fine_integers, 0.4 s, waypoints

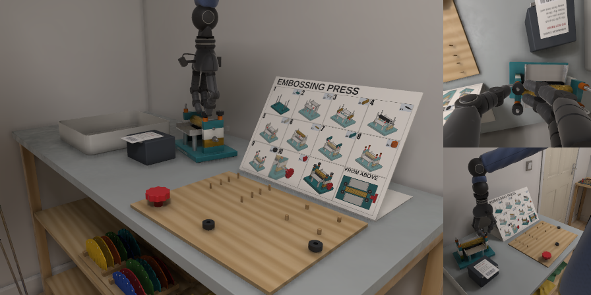R 761 -45 169, 0 0 -100, 21 98 0, 23, tips 0 -24 177, 15 22 178, -15 21 178. Base. Camera 107 -975 389, 58 76 -29, 79 -61 0
76064,-4477,16864,-3260,-31242,-8,2276,0,-2363,17681,1517,2176,17815,-1517,2149,17766,0,0,0

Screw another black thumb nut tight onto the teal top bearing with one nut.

76193,-4447,16891,8648,-30193,-34,2361,0,-2373,17678,1517,2163,17806,-1517,2249,17866,-2,-4,-2
